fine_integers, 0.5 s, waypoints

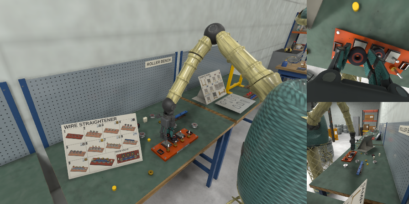R 605 -212 105, 0 0 -100, -35 -94 0, 48. Base. Camera 290 603 808, 41 -79 -46, -88 -47 2
60538,-21236,10520,-30886,5566,-38,4775,0,0,0

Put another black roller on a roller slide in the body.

60455,-21709,9520,-31017,5428,7,3922,12,2,6
